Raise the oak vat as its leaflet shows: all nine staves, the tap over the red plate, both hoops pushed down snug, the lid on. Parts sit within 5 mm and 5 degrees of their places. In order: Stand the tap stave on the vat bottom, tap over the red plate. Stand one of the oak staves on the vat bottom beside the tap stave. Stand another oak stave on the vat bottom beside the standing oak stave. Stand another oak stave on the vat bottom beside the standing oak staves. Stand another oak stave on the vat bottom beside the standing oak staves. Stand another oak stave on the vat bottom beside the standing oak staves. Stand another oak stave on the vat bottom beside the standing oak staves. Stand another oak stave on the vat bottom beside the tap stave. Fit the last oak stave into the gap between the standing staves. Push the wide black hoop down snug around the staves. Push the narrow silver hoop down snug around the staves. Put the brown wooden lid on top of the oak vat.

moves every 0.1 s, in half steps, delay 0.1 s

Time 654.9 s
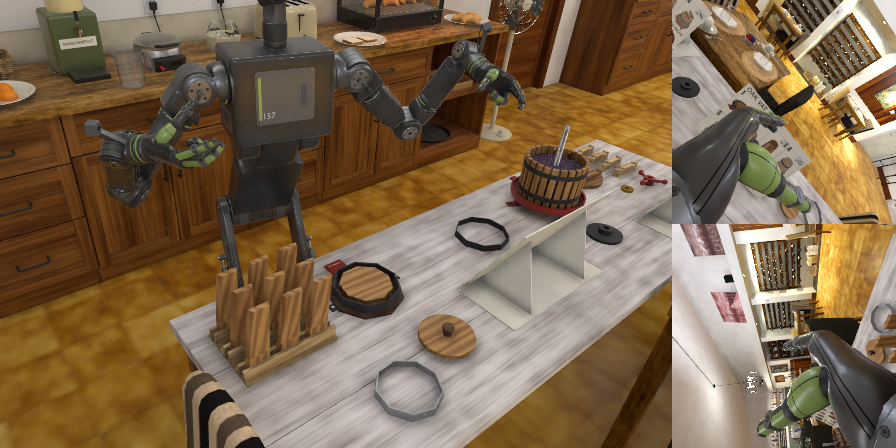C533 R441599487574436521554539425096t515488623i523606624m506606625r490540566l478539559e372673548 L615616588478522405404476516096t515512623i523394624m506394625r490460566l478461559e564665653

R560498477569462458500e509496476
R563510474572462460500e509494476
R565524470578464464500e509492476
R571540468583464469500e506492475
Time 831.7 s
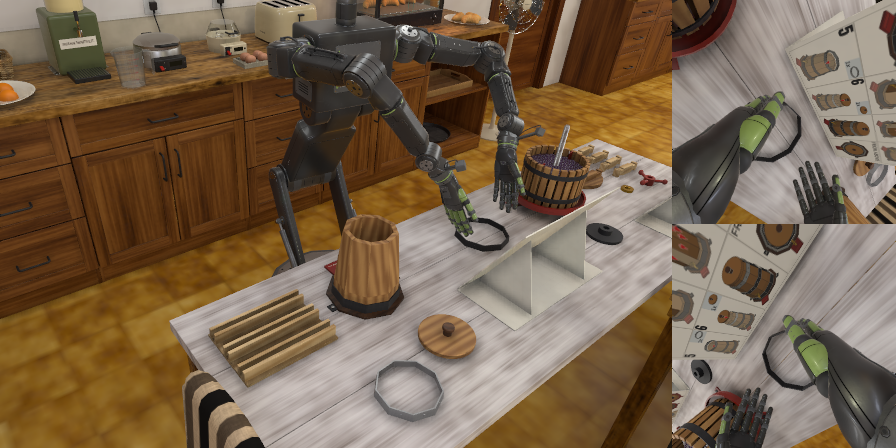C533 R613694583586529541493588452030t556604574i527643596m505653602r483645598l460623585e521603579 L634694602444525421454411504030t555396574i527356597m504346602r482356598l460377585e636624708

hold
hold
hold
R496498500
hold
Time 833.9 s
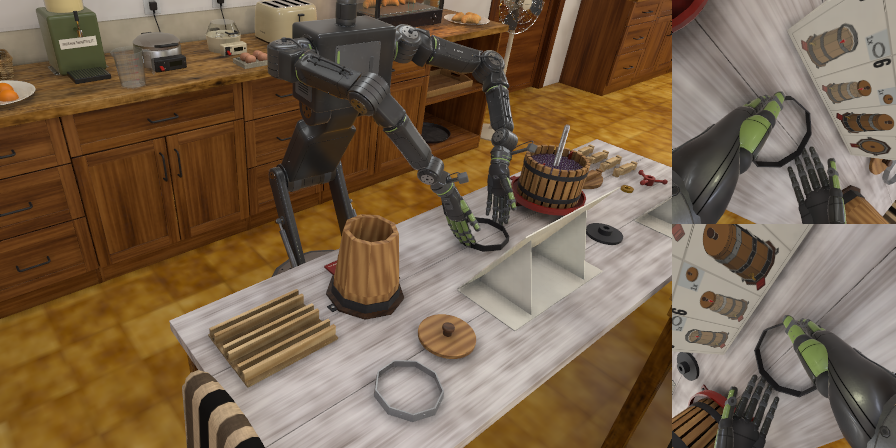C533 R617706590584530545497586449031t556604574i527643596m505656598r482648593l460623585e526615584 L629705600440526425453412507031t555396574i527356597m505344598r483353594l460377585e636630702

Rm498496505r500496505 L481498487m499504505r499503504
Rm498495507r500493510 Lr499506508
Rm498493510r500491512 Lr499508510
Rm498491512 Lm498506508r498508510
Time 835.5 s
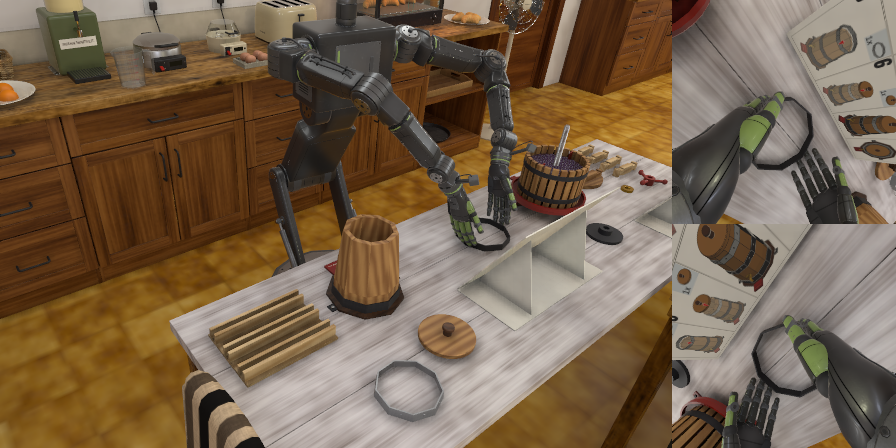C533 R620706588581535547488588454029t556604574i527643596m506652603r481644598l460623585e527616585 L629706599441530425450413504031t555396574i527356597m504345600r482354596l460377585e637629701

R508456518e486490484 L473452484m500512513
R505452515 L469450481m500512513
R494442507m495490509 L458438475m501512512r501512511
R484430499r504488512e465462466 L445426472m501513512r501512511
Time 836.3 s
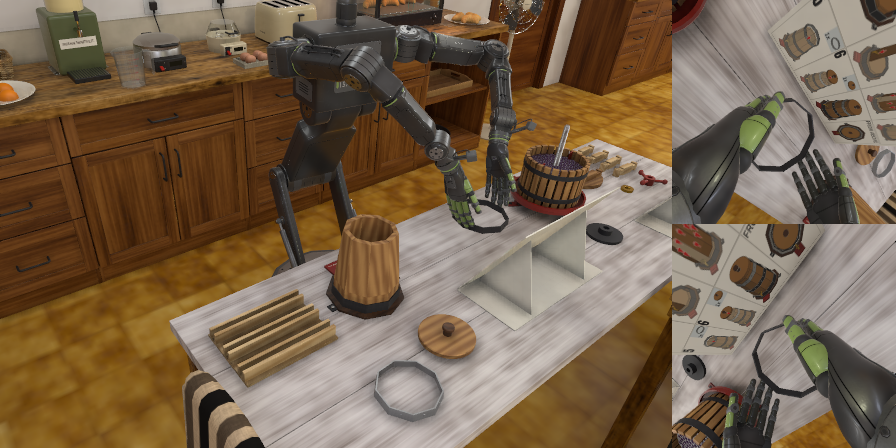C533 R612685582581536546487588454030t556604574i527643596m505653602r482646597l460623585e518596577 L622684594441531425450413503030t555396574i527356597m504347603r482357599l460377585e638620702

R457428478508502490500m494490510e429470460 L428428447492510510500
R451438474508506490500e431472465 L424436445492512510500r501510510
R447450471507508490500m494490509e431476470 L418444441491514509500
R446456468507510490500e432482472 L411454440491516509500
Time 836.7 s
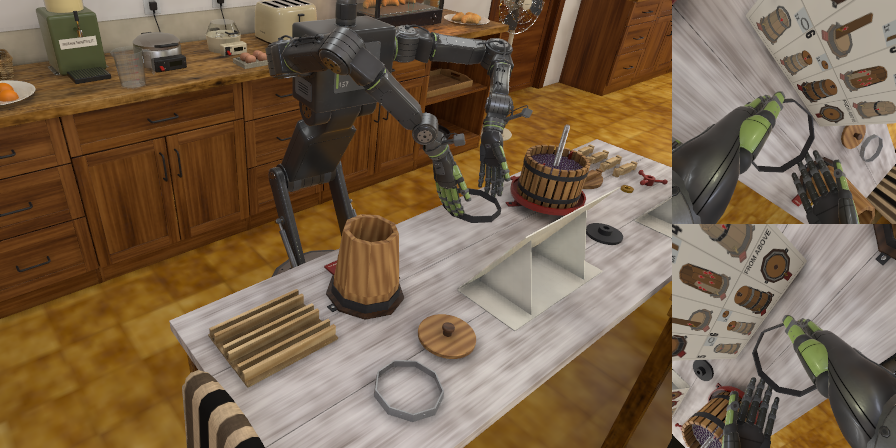C533 R600671574583536543486588455030t556604574i527643596m505653602r482645597l460623585e505584571 L611671586438530427451413505029t555396574i527356597m504348603r482356599l460377585e639617695

R441462468508512490500r505487512e431486474 L407460435493516510500r501509509
R439462468508512490500 L405462431493518510500
R442466469506512489500m494490510 L408466432492518510500
R446466468506512489500m493490510 L409468436492518510500e482500418
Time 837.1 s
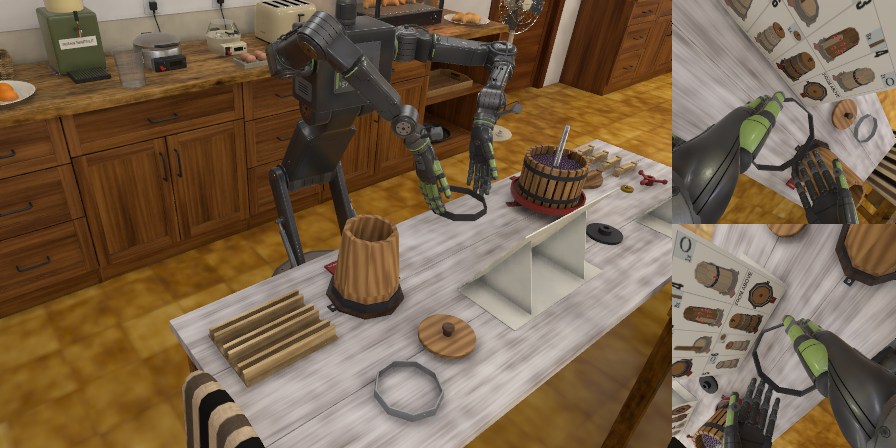C533 R586664564586536535481588456030t556604574i527643596m505653601r482646596l460623585e491576569 L597664574432531434452413509030t555396574i527356597m505347601r483355597l460377585e638616680

R445466466506512489500 L408468439492518510500m499512512
R440468466506512489500r505485514 L407466441492518510500m499512513
R439464462506512489500m493489511 L405464442492518512500
R439468462506514489500r506485514e408516476 L407468441494518511500r500511511
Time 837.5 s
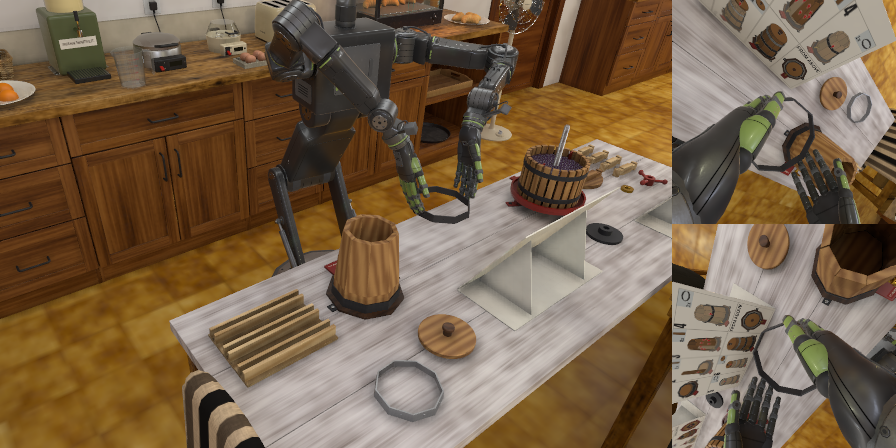C533 R571658553590536526477588458030t556604574i527643596m505654601r482646596l460623585e477571569 L582659562425531441453413515030t555396574i527356597m505346601r483354597l460377585e634614665

R440472459506514489500e404524478 L406468439494518511500
R441474461505514487500r506485514e407532483 L407466437492518512500r500512511
R444472464503514488500e410536491 L409468440492518512500
R445468466503514488500e407542494 L408460443492518512500m499514513r500512512
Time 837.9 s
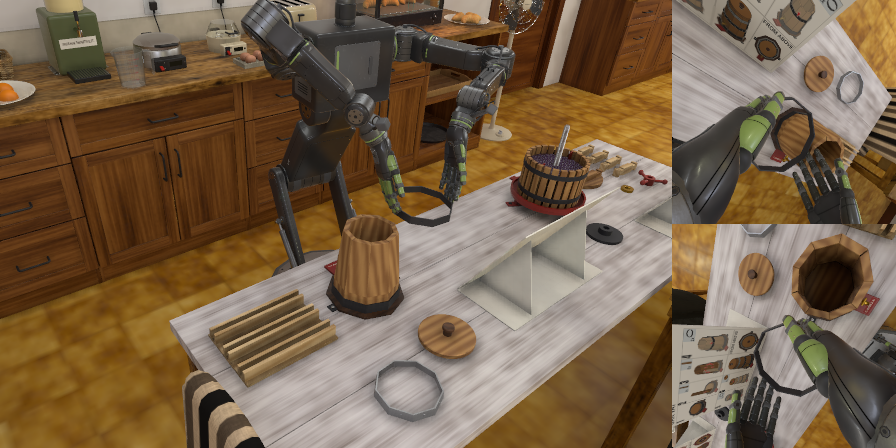C533 R555653543592536517473588461030t556604574i527643596m505654602r482645597l460623585e459571567 L567654550419531450455413519031t555396574i527356597m504345600r483354596l460377585e626612649

R447466467505512487500m493489510e403556496 L404460445495518513500r500512512
R445468466503512488500r506485514e405566499 L402462444495518513500
R446468463502514486500e411570503 L404464445495518513500
R448466462502514486500r506485515e419572506 L409466445495518513500m499514514
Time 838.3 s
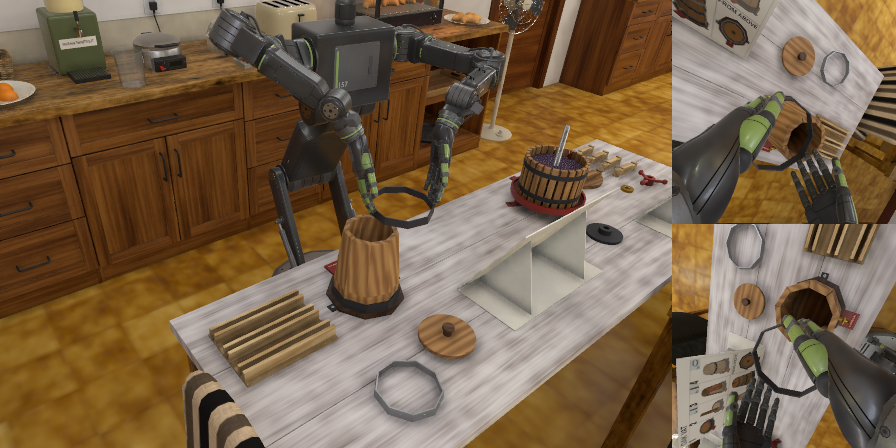C533 R540648533593537507468588464030t556604574i527643596m505654602r482645597l460623585e440578568 L553648538414531458457413524030t555396574i527356597m504346601r482354596l460377585e615610635

R452466463502512486500m493489511e433568508 L413470450495518513500
R460470465502510486500e449562508 L418474456496516515500r500513512
R474474477500508487500r506486513e466548507 L433480469498512514500r500513512
R490476487500506487500e481536502 L447484480498510514500m500514514
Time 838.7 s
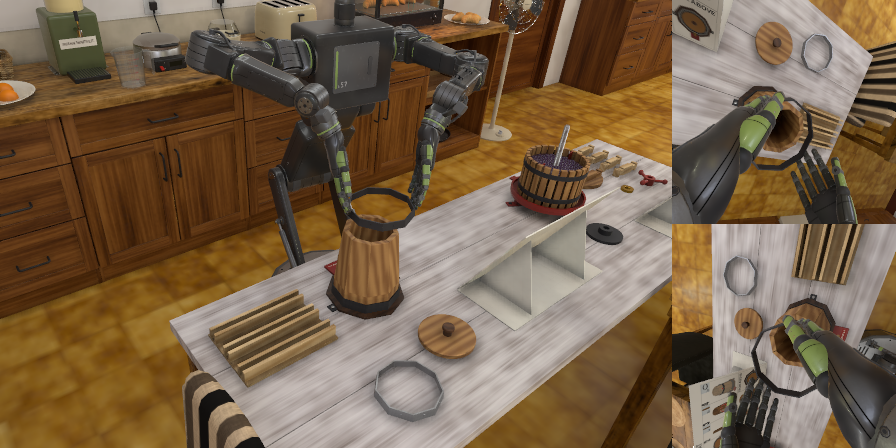C533 R526644523593536498465588468030t556604574i527643596m505654602r482645597l460623585e425590571 L539643527411531467459413528030t555396574i527356597m504346601r482355597l460377585e599610623

R505482498e491522500 L462490493
Rr506485513 L470490501
Rr506485514 L474494505m500513512
Rr506485514 Lm500512511
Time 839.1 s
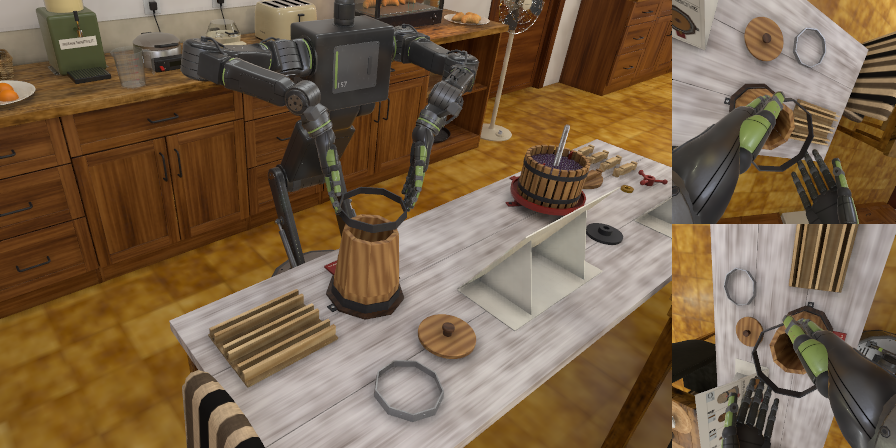C533 R522642519593536495464588469030t556604574i527643596m504653602r482645597l460623585e422593571 L536641524410531470460413530030t555396574i527356597m504347602r482356598l460377585e593609620

hold
R518492510 L470496507m499513512
R518504511498498486500r506484514 L471508509495504513500
R520520515496498486500 L472524511493504514500
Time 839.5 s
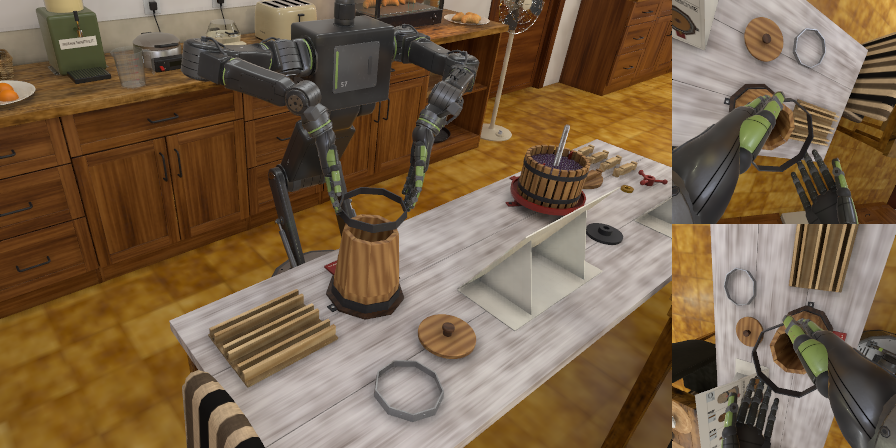C533 R522642519593536495464588469030t556604574i527643596m505654602r482645597l460623585e422594571 L536641524410531469460413530030t555396574i527356597m504347602r482356598l460377585e593609620

R521536517496498486500e498532495 L474538514493504514500r500511511
R520542515493498485500 L473544517492504512500m500512511
R519538513 L471540513493504514500
R521526512 L473530508r500511511
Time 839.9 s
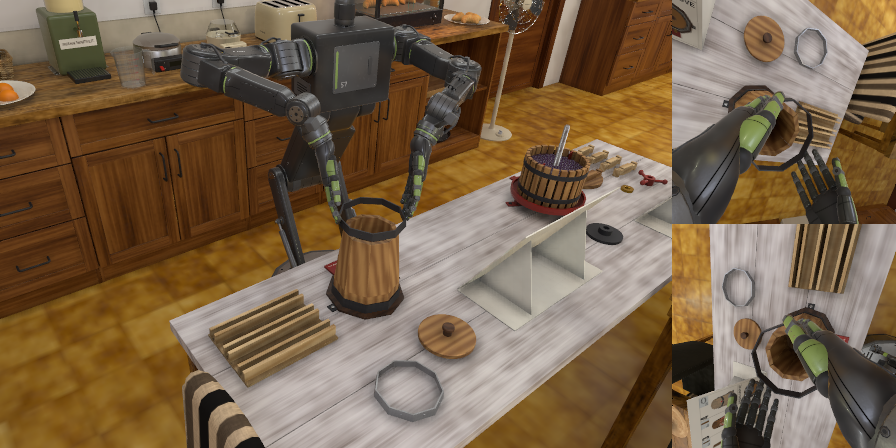C533 R522650520593536493464587465030t556604574i527643596m504653603r482645598l460623585e422598571 L536650525410530468460415533030t555396574i527356597m504347602r482355598l460377585e596614622

R521524512m492489509 L475528507
R520528511 L475530507m500513513
R520536511e508530490 L475538507
R523542512r506486513 L476544505
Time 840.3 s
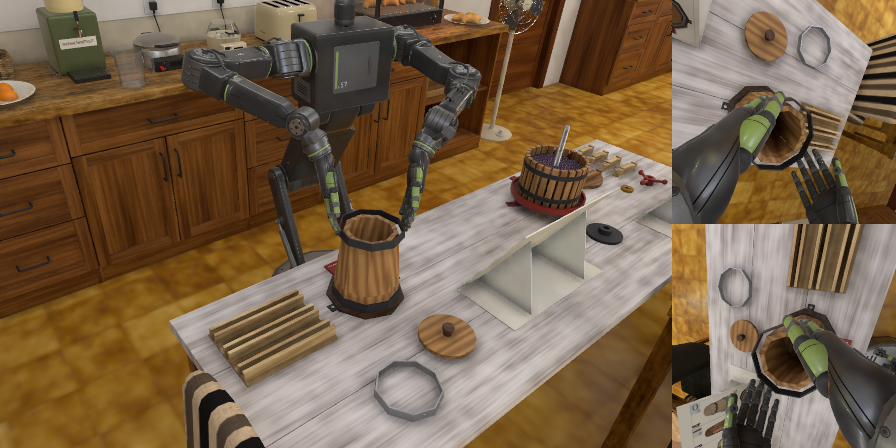C533 R522658521593536493464586465029t556604574i527643596m504652603r482644598l460623585e422600570 L536658525410530468460415534030t555396574i527356597m504346601r482355597l460377585e596619622

R520546511m493491509 L474550505
R519546509 L473552508m500514513
R518544510 L473550508
R518540510 L475548507
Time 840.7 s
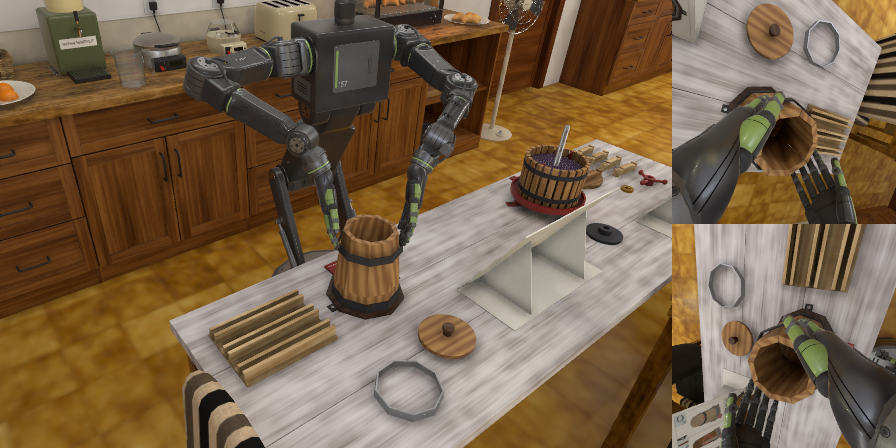C533 R522670521593535493464586465029t556604574i527643596m504653602r482645598l460623585e424605569 L536669525410529468460415534030t555396574i527356597m505347602r482355598l460377585e594626623

R519532509 L475538507m499513512r500510510
R521524508 L474526505
R522510510r506486513 L476510505
Lm500512511r500510509
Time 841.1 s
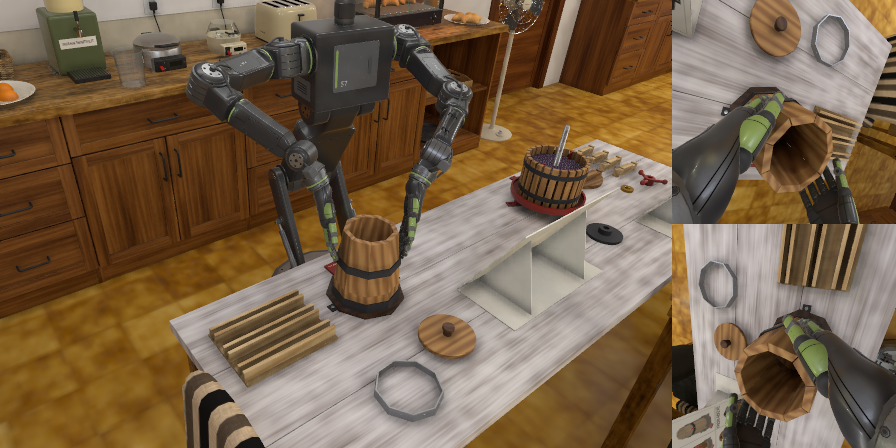C533 R521679521593535493465587465029t556604574i527643596m504653603r482644598l460623585e426608567 L536679525410529468461415534030t555396574i527356597m504347603r482356599l460377585e592632623

hold
Rm493491508r506487512
Lr500509508
R522490510m493492508 L474492505m499511511
R524494509 L471498504
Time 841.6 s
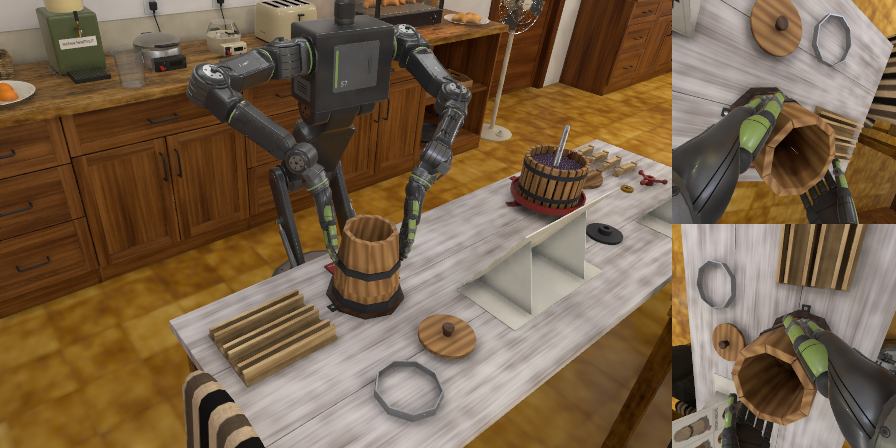C533 R521680521593535493465587465029t556604574i527643596m504652603r482644598l460623585e426608567 L536679525410529468461415534029t555396574i527356597m504348603r482356599l460377585e591632623

R526498508m493492508 L469504505m499511511r500509509
R526500508502498490500r506487512 L469504503500504513500m500511511r500509509
R528500509r506487512 L469502503500504515500
R528502509 L469502503499504516500m500512512
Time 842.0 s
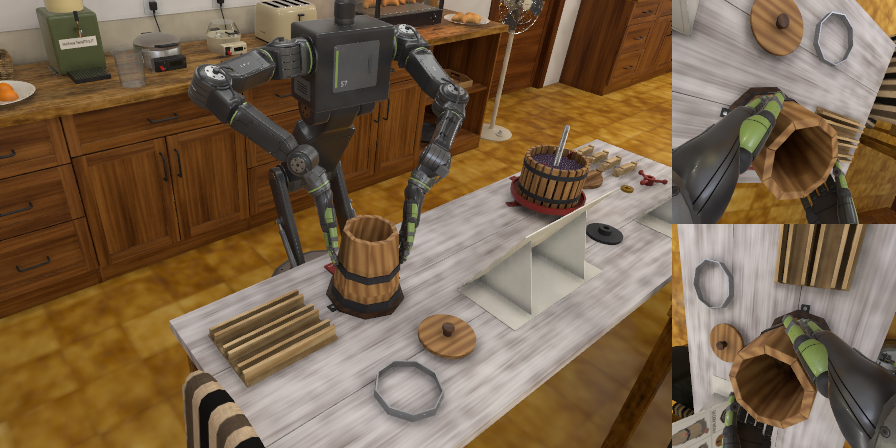C533 R522682521593537493463586466030t556604574i527643596m504653602r482645598l460623585e427609566 L536682525410529468461414533030t555396574i527356597m504346601r482355597l460377585e590633622

R528502509501496488500 L469502505499504516500
R530502508 L468504506
R532504507501498488500e514516492 L467506504499506518500
R532502507e511518495 L467504504m500513512r500510511e479518498
